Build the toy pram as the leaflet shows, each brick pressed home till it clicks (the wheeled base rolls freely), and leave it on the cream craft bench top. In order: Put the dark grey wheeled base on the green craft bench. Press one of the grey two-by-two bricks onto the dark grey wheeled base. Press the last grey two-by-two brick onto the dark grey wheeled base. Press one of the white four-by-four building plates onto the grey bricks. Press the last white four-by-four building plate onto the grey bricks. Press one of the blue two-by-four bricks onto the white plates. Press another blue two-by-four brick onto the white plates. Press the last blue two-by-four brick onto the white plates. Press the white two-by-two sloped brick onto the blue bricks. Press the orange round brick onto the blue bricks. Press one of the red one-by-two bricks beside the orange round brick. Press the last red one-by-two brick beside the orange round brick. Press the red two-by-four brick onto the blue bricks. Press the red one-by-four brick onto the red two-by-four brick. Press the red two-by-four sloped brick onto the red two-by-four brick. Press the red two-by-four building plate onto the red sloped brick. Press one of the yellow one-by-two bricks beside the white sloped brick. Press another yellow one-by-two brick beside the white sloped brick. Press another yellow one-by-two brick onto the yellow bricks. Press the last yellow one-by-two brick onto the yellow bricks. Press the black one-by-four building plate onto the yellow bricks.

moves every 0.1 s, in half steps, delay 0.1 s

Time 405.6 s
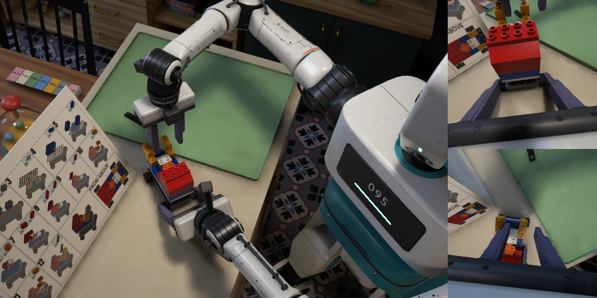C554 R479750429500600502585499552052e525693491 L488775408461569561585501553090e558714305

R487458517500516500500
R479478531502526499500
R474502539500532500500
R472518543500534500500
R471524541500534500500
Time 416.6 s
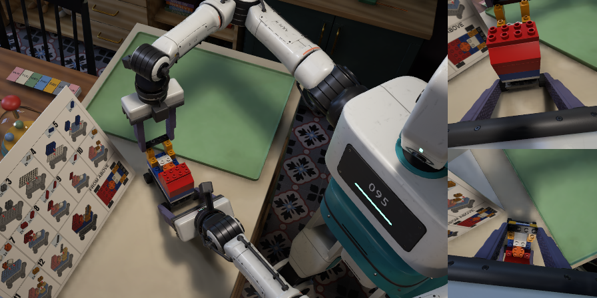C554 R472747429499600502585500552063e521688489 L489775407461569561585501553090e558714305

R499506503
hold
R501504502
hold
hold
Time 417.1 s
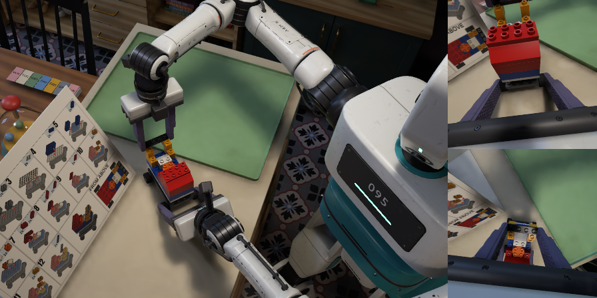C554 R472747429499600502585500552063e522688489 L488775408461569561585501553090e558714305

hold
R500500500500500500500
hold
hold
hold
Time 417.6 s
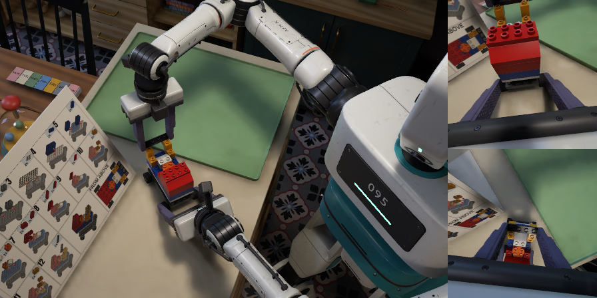C554 R472747429499600502585500552063e522688489 L488775408461569561585501553090e558714305

R500500500500500500525 L500500500500500500514
L500500500500500500513
hold
hold
hold
hold
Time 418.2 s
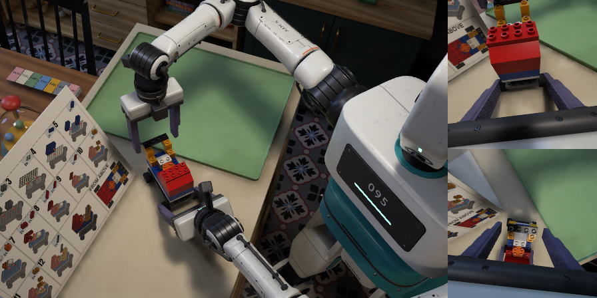C554 R472747429499600502585500552088e522688489 L488775408461569561585501553090e558714305

hold
hold
L502500499
R500482500 L507492491
R502460499 L514482480
R520442498 L519470470
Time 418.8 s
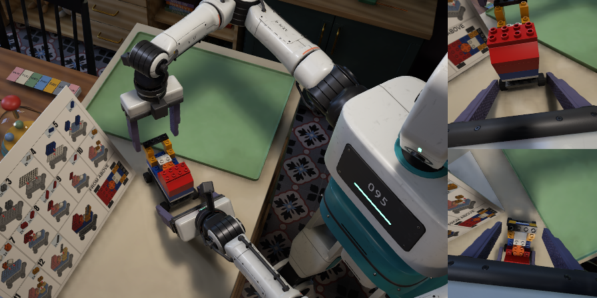C554 R472745429499600502585500552088e522688489 L489774407461569561585501553103e558714304

R543434498 L522460463
R566440498 L518460471
R584456496 L510464482500502500500
R581472498 L506478494
R563480500
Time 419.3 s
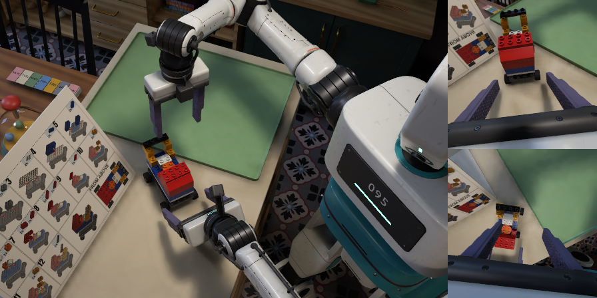C554 R487729428498600501585501552088e525690491 L493764399461569561585502553103e560708294

R537488499
hold
R503500501
hold
hold
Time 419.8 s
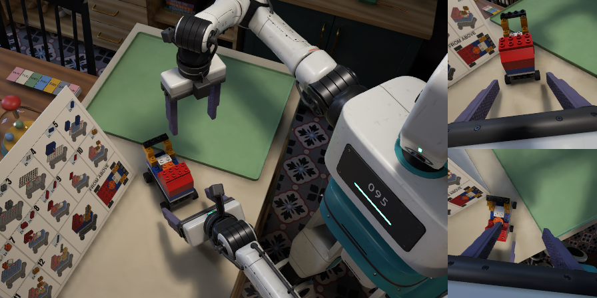C554 R494727428499600502585500552088e526693492 L494764399461569561585502553103e560707293

hold
hold
hold
hold
hold
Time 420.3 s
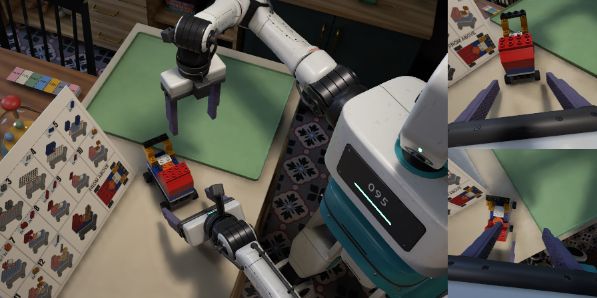C554 R494727428499600502585500552088e526693492 L494764399461569561585502553103e560707293

hold
hold
hold
hold
hold
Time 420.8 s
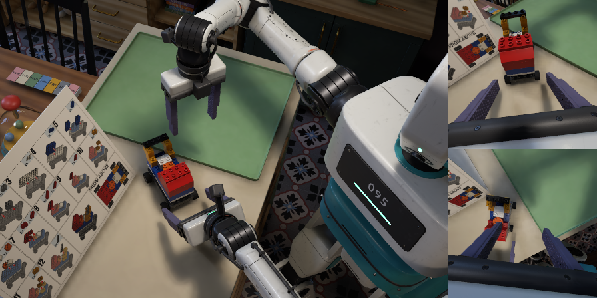C554 R494727428499600502585500552088e526693492 L494764400461569561585502553103e560707293

done
